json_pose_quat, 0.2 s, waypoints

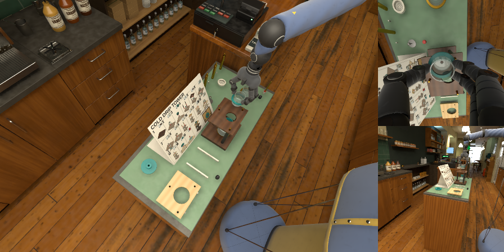R 660 -327 1127, 1 -1 -100, -98 19 -1, 47, tips 0 -34 177, 15 36 178, -15 35 178. Base. Camera 583 354 1910, 21 -43 -88, -83 -56 8
{"arm": {"position": [0.660, -0.327, 1.127], "rotation": [0.001, -0.636, 0.772, -0.006], "gripper": 0.047, "thumb": [0.000, -0.034, 0.177], "index": [0.015, 0.036, 0.178], "middle": [-0.015, 0.035, 0.178]}, "base": [0.000, 0.000, 0.000]}

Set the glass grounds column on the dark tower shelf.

{"arm": {"position": [0.650, -0.282, 1.127], "rotation": [-0.002, -0.597, 0.802, -0.005], "gripper": 0.032, "thumb": [0.000, -0.023, 0.174], "index": [0.015, 0.026, 0.176], "middle": [-0.015, 0.026, 0.176]}}
